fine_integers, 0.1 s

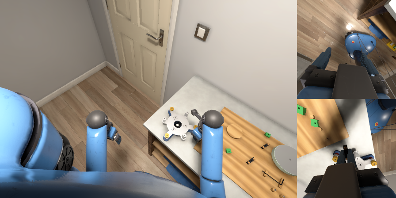R 412 -145 104, 2 -1 -100, -79 61 -2, 11. L 264 287 110, 0 0 -100, 0 -100 0, 94. Base. Camera 97 22 836, 53 17 -83, 31 -95 0
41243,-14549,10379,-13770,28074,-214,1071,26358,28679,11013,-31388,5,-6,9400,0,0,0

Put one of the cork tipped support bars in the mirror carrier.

42598,-9396,10246,-15024,27551,-43,0,26364,28685,11005,-31397,5,-9,9400,7,16,0
